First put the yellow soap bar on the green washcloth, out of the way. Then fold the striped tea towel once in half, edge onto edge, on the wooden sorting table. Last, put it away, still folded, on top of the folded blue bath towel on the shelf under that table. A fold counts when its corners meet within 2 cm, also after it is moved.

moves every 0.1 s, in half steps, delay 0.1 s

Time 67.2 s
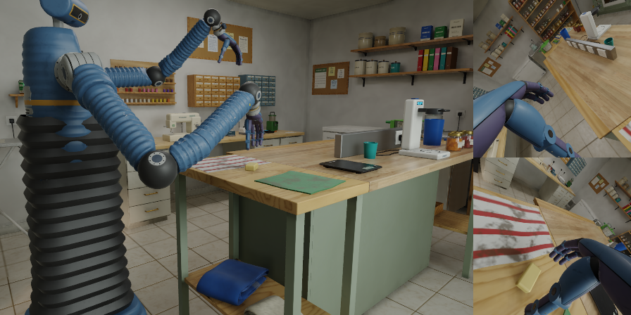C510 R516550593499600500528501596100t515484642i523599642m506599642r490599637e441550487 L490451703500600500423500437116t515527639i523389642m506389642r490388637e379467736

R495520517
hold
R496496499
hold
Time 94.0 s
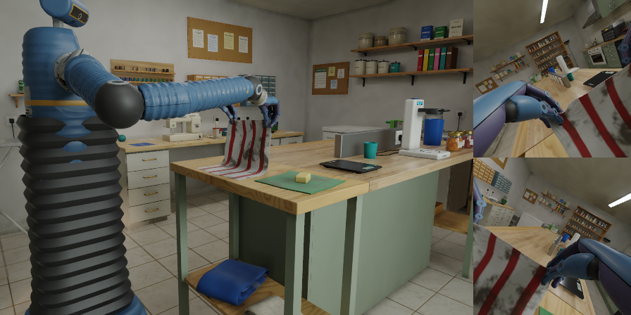C510 R531526580509586549566458562000t512535643i518547644m506550644r490539636e430502448 L495526625551586495425541448000t514461643i524451643m505450643r490456636e387501723

R469560478492500509500 L467560478490500512500t502484498i497512495m501507497r499500500e499544482
R457550468485502518500 L457550468482500523500t501488499i497510496e500544480
R448538462478502522500 L450538463479500529500e500542478
R444536460475500526500 L446534460478500531500r501500500e505520481
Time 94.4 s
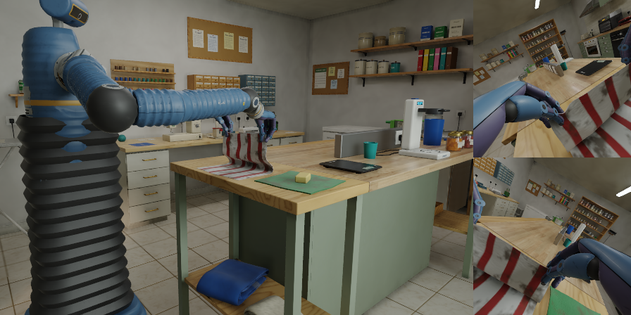C510 R525539575502590543570468564000t512536643i518547644m506550645r490539636e426504447 L488540619541590487422528445000t515462643i524451644m506450644r489456636e385510722

R451528465480500523500 L453528465481500525500t501487498e510492490
R464518475485500516500 L466520476489500518500t501486498i497511495e510490492
R480506486492500509500 L482508489494500509500t501483497i496512494m499508496e508500487
Lt501485498i497511495m499507496
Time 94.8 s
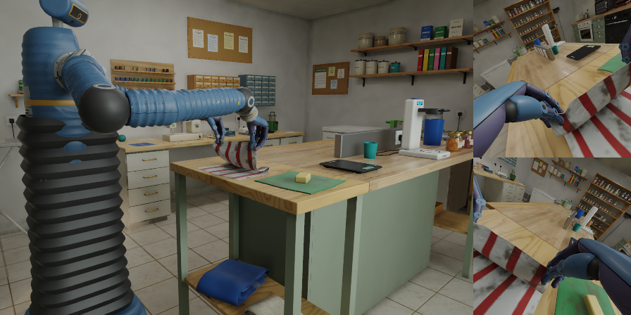C510 R515546568489594531574487566000t512536643i518547644m506550645r490539636e422504445 L479546612526594476419509442000t515462643i524451644m507450644r490456636e385511721

Lt501487499i497510496m499506497
hold
hold
R496496499 Lt501487498
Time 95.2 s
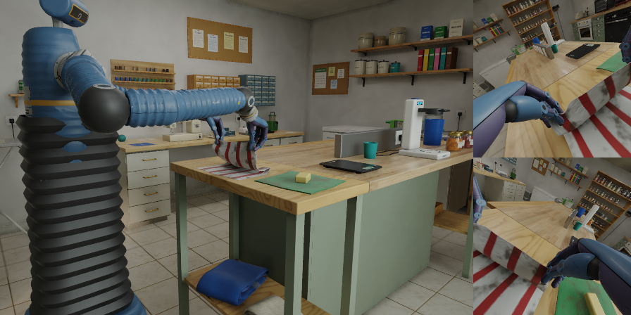C510 R515546567488594531574487566000t512536643i518547644m506550645r490539636e422504444 L479546612526594476419508442000t515462644i524451644m505450644r490456637e385511720

L496496499
R496496499 L496496499
hold
hold
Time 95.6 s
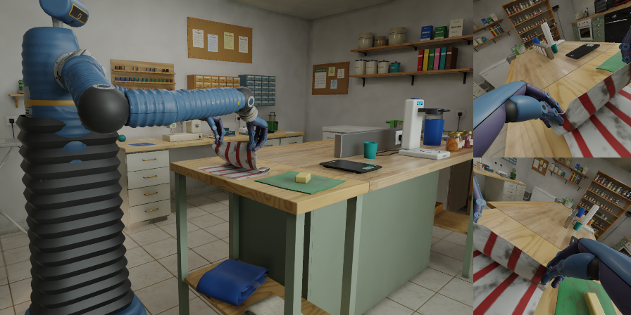C510 R515546567488594531574487566000t512536643i518547644m506550645r490539636e422505444 L479546612526593476419508442000t515462643i524451644m505450644r490456637e385511720

hold
hold
R492502497492496499500 L494502497503504507500
R491510496486492498500 L492510490508508512500
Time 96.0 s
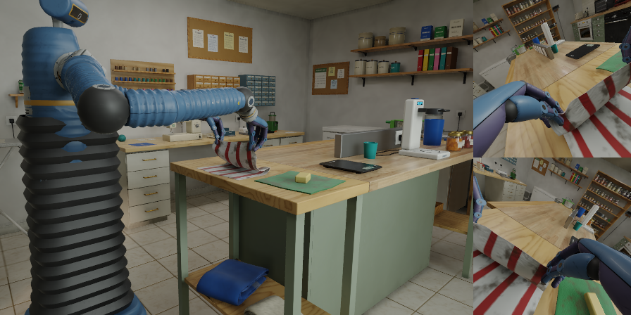C510 R515546567488595530573488567000t512536643i518547644m506550645r490539636e422505444 L478546612526594476418508443000t515462643i524451644m505450644r490456637e385511720

R487520494478488496500 L489518484511514516500
R485526491472486495500 L485524481515520521500
R483530491470484495500e521492510 L483528481518522526500t501486498i497510495m500507496
R483528493470484495500 L483530479518522526500t502483497i497512494m500508496
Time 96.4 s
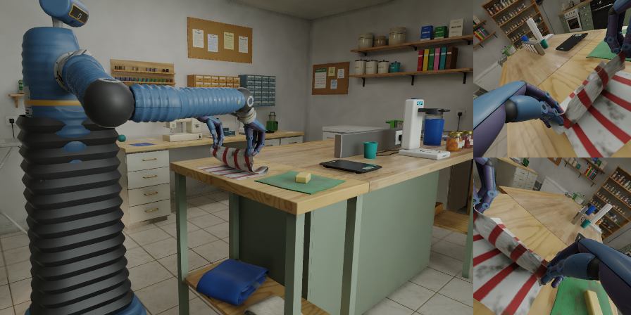C510 R513552564489599513567498574000t512536643i518548644m506550645r490539636e425501445 L476551609510598483412501453000t515462643i524451644m505450644r490456637e388509717

R481528491471484493500 L483528479518522526500t502480497i497513494e530478459
R481528491473486493500 L483528481516520523500t502477496i496515493m500509495e527480460
R480532486482490497500 L479532480511514516500t502474495i495516492m500510495r500501499e518496467
R477538482e483522495 L475538479507506507500t502471494i495518491m500511494r500502499e509520473
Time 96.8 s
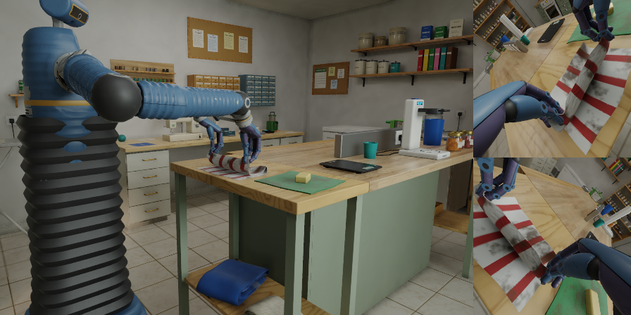C510 R509559562493599493559510580000t513536643i518548644m506549645r490539636e429498447 L472558605492599495406490466000t515462643i524451644m506450644r490455637e393505711

R475538479e467548492 L471540481504502503500e498548475
R475534481e467546492 L471540483e490568478
R480524486 L476530488m499512494e491554480
R486518489 L483524493t501470494e497530485
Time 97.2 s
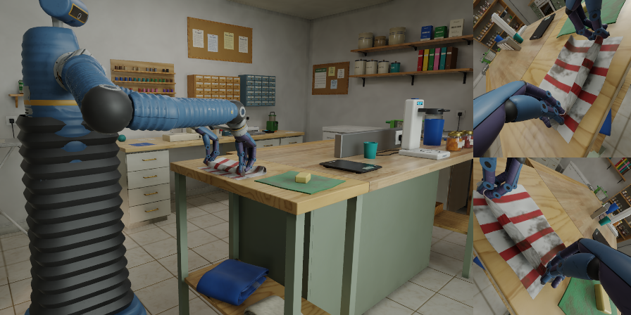C510 R505567558493599491558511581000t513536643i518548644m506549644r490539636e424505445 L467566600490599496406489468000t516462643i527452643m507450644r490456637e393513707

L488514498
hold
hold
hold
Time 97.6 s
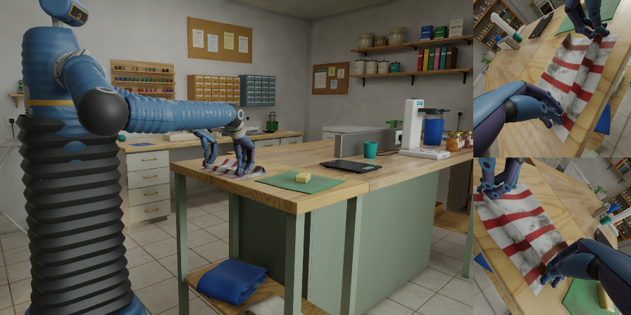C510 R504569557493599491558511581000t513535643i518548644m506549643r490539636e422506445 L466568600490599497406489468000t514460643i526454643m507449644r490457636e392516706

R496500499
L496502501
hold
hold
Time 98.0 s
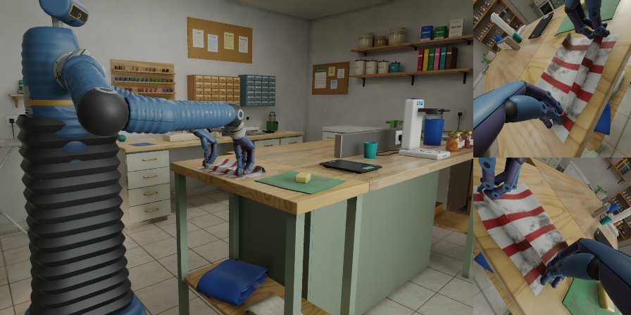C510 R504569557493599491558511581000t513535643i518548644m506549643r490539636e421506445 L466568600490599497406489468000t514460643i526454643m507449644r490457636e392516706

hold
R496502499
R496504497t503524496i501483491m500490495r500502500 L494504501t503477495i494512493m499512494r500499500
R495504495t502513499i503491495m500494497r500505501 L492506499t502488498i495507496m499509496r500498501
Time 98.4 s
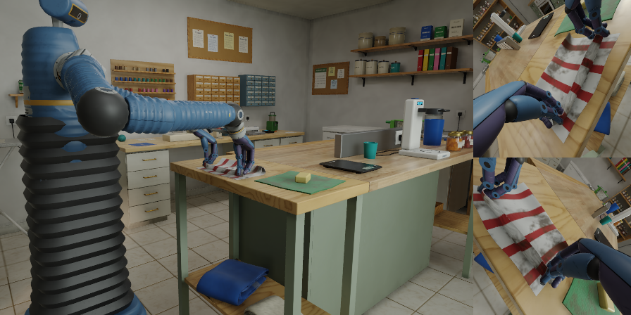C510 R504569557493599491558511581000t514535643i518548644m506548643r490539636e421506445 L466568600490599497406489468000t514460643i526454643m507449644r490457636e392516706

R493502495t501500501i503502498m500502499r500510501 L488508498t501503500i498499499m499503498r499494502
R493502495t499501500i501501498m499499499r500508501 L488506498i498500499m499505498r499497501
R493500495t499498500i500503498m499503499r500508501 L490504500t501505501i498499499m500502499r500495501
R493498495 L490502500t501502500i498501498m500503498r500499500
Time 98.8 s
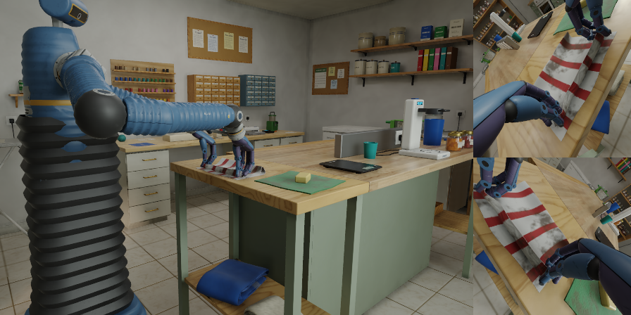C510 R503570555493599491558511581002t515533644i523551643m506550642r490548637e420507444 L465570599490599497406489468000t514465643i524450643m506450643r489453637e392517705

R492498497t500495500i500505499m500506499r500506500 L488500500t502505501i498498499m500499498r500496500
R492496497t500498500i500501500m500502500r500502500 L490496498t502502500i499499499m500499498r500498500
R493494495t500496501i500503501m500504501r500504500 L492496499t501506500i499495499m500495499r500495500
R495494495t500498500i500501501m500501501r500502500 L492496497i501497500m500497500r500497500
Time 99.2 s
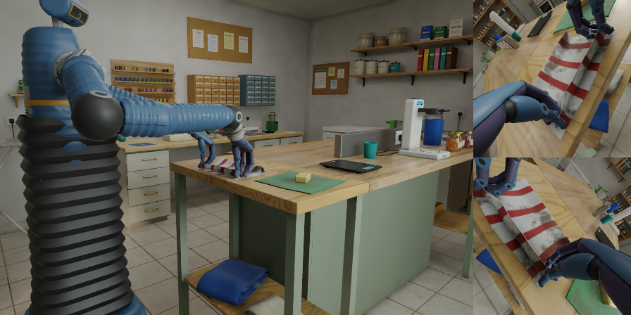C510 R502570554493599491558511581009t515530644i523554642m506554642r490554637e418508444 L463570599489599497406489467005t516470644i522449642m506449641r489449637e391517706

R495496495t500495500i500504500m500504500r500505500 L490496498t500507500i501495501m500495501r500494500
R493496495t500499500i500501500m500501500r500501500 L490496498t499502500i501498501m500498501r500497500
R492496497t500496500i500504500m500504500r500504500 L492496499t499504500i500496500m500495501r500495500
R492494497t500499500i500501500m500501500r500501500 L492496499t499501500i500499500m500498500r500499500
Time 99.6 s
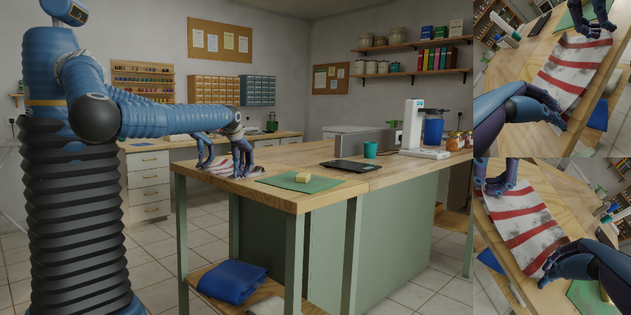C510 R501570553493599491558511581015t515526644i523557642m506557642r490557637e417509443 L462570598489599497406489467015t515474644i523444642m506444642r489443637e391518706

R493494495t500496500i500504500m500504500r500504500 L490496498t500504500i500496500m500496500r500496500
R493496495t500499500i500501500m500501500r499500500 L490496498t500501500i500499500m500499500r500499500
R495496495t500496500i500504500m500503500r500504500 L492494499t500504500i500496500m500496500r500496500
R495496495t500499500i500501500m500501500r500501500 L492494499t500501500i500499500m500499500r500499500
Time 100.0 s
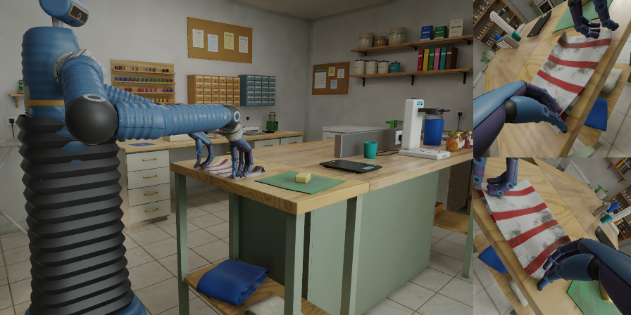C510 R501570552493599491558511581021t515524644i523560642m506560642r489560637e415510443 L460570598489599497406489467020t515476644i523441642m506441642r489440637e391518706

R492496497t500496500i500503500m500504500r500504500 L492496499t500504500i500496500m500496500r500496500
R492494497t500493500i500506500m500506500r500506500 L490496498t500507500i500494500m500494500r500494500
R494494497t500490500i500509500m500509500r500509500 Lt500510500i500491500m500491500r500491500
Rt500489499i500511500m500510500r500510500 Lt500511499i500490500m500490500r500490500
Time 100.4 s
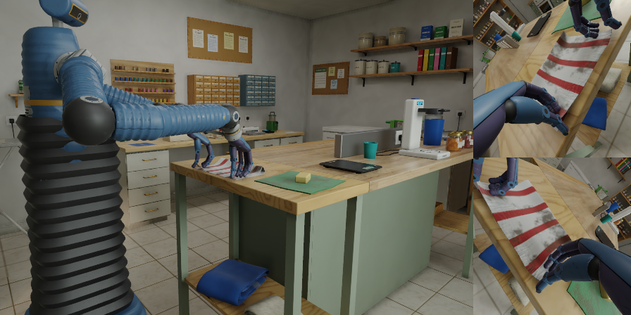C510 R500570551493599491558511581029t515520644i523564642m506564642r489565637e414511442 L459570598489599497406489467029t515480644i523436642m506436642r489436637e391518706

Rt500491499i500509500m500509500r500509500 Lt500509499i500491500m500491500r500491500
hold
hold
Rt500498500 Lt500502500
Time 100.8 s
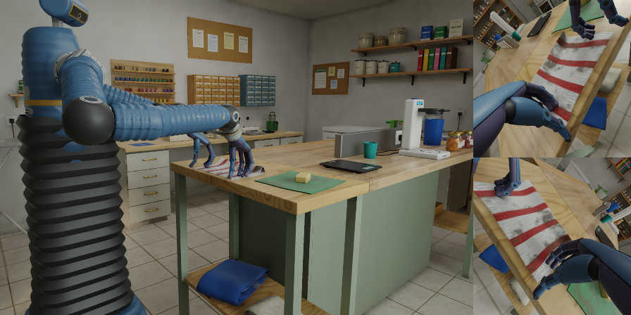C510 R500570551493599491558511581052t515508644i523576642m506576642r490577637e414511442 L459570598489599497406489467052t515491644i523425642m506424642r489424638e391518706

Rt500497500i500501500m500501500r500501500 Lt500503500i500498500m500499500r500499500
R499490506502500498500t500495499i500504500m500504500r500504500 L502492502500500498500t500506499i500495500m500496500r500495500
R500488510503500496500t500498500i500502500m500502500r500501500 L506488503501500496500t500502499i500498500m500498500r500498500
R500490512503500496500t500496499i500504500m500504500r500504500 L508490503501500494500t500504499i500496500m500496500r500496500
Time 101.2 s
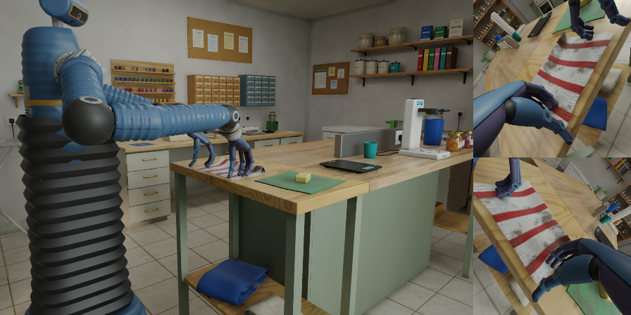C510 R500569552494599492558510581059t515505643i523578642m506579642r490579637e414512442 L460569598490599497406490467059t515496643i523421642m506422642r489421638e391518706

R498494512503500496500t500498500i500502500m500501500r500502500 L508494503501500494500t500502500i500498500r500498500
R500496510505502497500t500495499i500505500m500505500r500505500 L508498503t500506499i500495500m500495500r500495500
R500496510505502497500t500498500i500502500m500501500r500501500 L508498503501500496500t500502500i500499500m500499500r500499500
R500496512503500496500t501496499i500504500m500504500r500504500 L508498503501500494500t500504499i500497500m500497500r500497500
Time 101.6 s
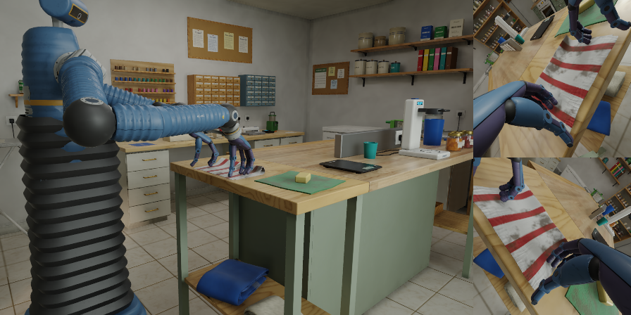C510 R501569554496600495559507581066t514501643i523582642m506582642r489583637e414512443 L462569598493600498406493467067t515499643i523418642m506417642r489417638e391517706

R498496512503500496500t501498500i500502500m500502500r500502500 L508496503501498494500
R498498512505500497500t500495499i500505500m500505500r500505500 L508498503501498496500t500505499i500495500m500495500r500495500e502510488
R500498512505500497500t500498500i500501500m500502500r500501500 L506498503503500496500t500502500i500498500m500498500r500498500e500518488
R500498512503500496500t500496499i500504500m500504500r500504500 L506498503503500494500t500504499i500496500m500496500r500496500
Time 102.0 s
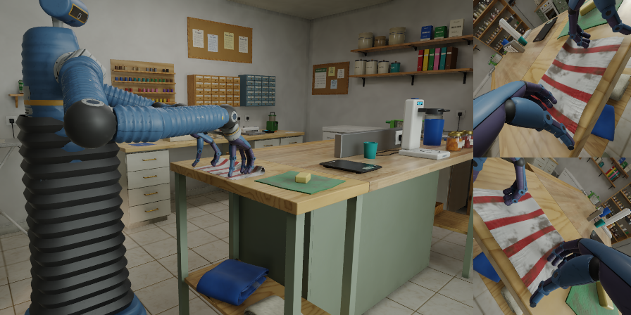C510 R501569557498600497559503581074t515497642i523586642m506586642r489587637e414513443 L465569599496600498406496467074t515503642i523414642m506414642r489413638e391518706

R500498512503500496500t500495499i500506500m500506500r500506500 L508498503501500494500t500506499i500494500m500494500r500494500
R500498512505500497500t500495499m500505500 L508498503501500496500t500508502i500493500m500492500r500492500
R498500510505500497500i500503500 L508500503501500496500i500495500
R498500510 L508500503501500494500e500514488
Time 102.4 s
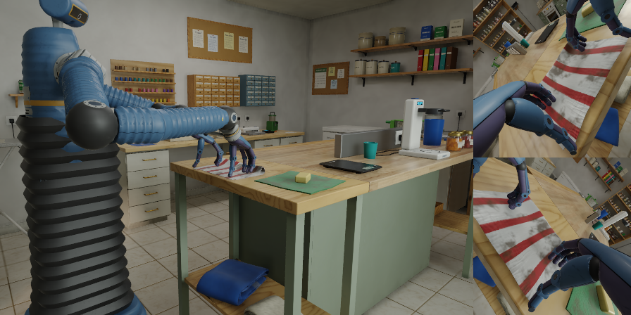C510 R502569560500600500559500581085t515492641i523592642m506592642r489592637e415514443 L467569600500600500406499467087t515509644i523407642m506407642r489406638e391519706

R500498510503500496500 L506500503501500494500e496522487
R499496508 L502498502e498516487
hold
hold
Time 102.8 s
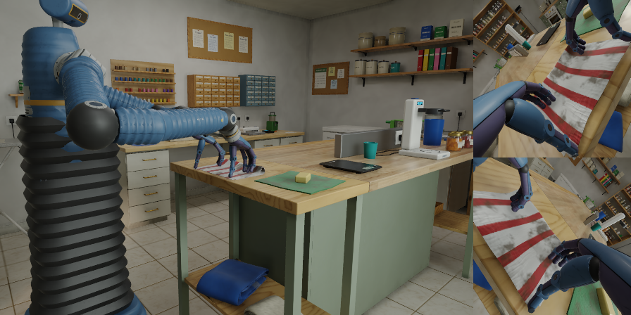C510 R502570561502600501559498581086t515491641i523592642m506592642r489593637e415514444 L469570600502600500406502467091t515512644i523406642m506405642r489405638e390522705

R498496500
R498498500502500500500 L500500502
R498504500 L502502502
R498508502502500498500 L500506502500500502500
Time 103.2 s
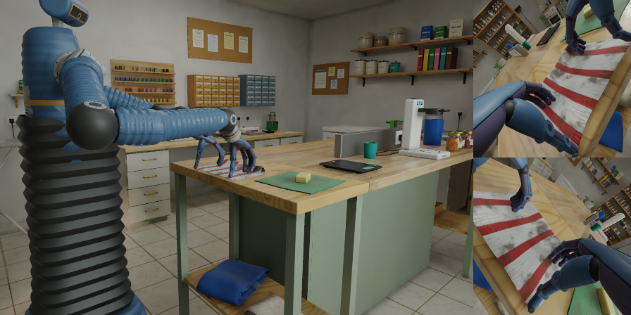C510 R503570561502600502559497581086t515491641i523592642m506592642r489593637e415514444 L469570600502600500406502467091t515512644i523406642m506405642r489405638e390522705

R498508502 L498506502
R496506499 L498506502
R496506499 Lt500499500
Rm500501500
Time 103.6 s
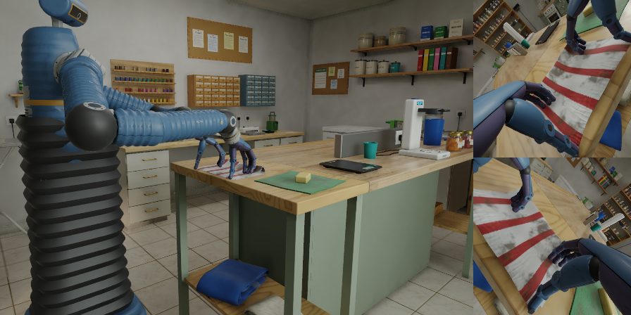C510 R503571561502600503559496581087t514490641i523592642m506591642r489593637e414515444 L469571601501600500406501467092t515513644i523406642m507406642r489405638e390523705

R498504500t501502501m500500501 L496502499i500501500m499500500
R498502500500498500500t501504501i500499500m500499500r500496500 L498502502t500496498m499502500r500502500
R500502500500496500500t501508502i499496500m500498500r500494500 L497502504500504498500t500494502i500502500m500501500r500505500
R502502500500494500500t500514504i499492500m500496500r500494500 L499502506500508498500t501487503i500506500m500503500r500506500
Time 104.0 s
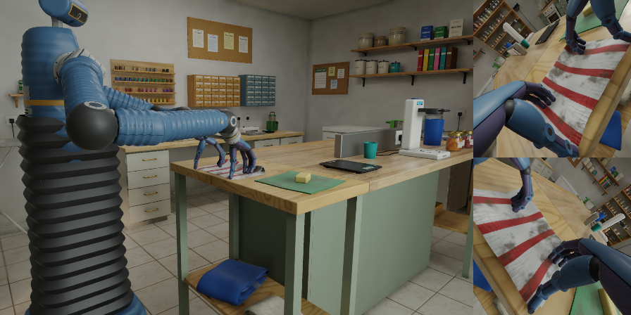C510 R503571561502600502558497581086t515490641i523592642m506591642r489591637e415515444 L469571601501600500406501467092t515513642i523407642m506406642r489406638e390523705

R502502502500492500500t500522505i499488500m500494500 L499500506500508498500t500480505i499510500m500505500
R502502502500492500500t500527505i499486499m500492499r500497500 L501502508500510500500t500470504i499514500m500508500r500503500
R504502503500492500500i500489499m500492499r500495500 L501504508502510498500t500473502i499512499m500508499r500503500
Rt501515502m500493500r500492500 L501504506502508498500t500481500i500507499r500504500
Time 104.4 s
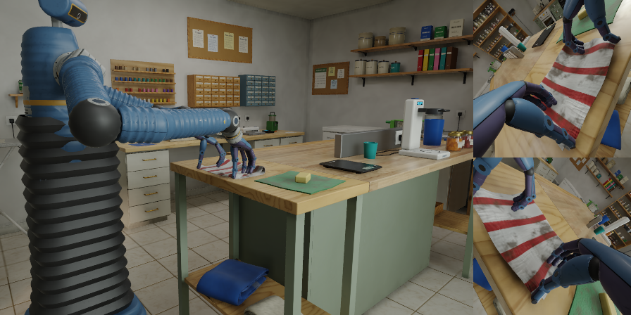C510 R503571562502600501554498584064t515503644i522580642m506585641r489586637e417513444 L469570601500600499404500472072t515502646i522417642m506411642r489411638e389522707

R498498500500500500500t501487497i501510501m500504501r500502500 L498498500500500500500t500513494i501489501m500496501r500498500
R496498499t501481496r500505500 L498496500t500520493i501487501m500495501
Rt500479495r500506500 Lt500522493
Rt500488496i500503500 Lt500507498
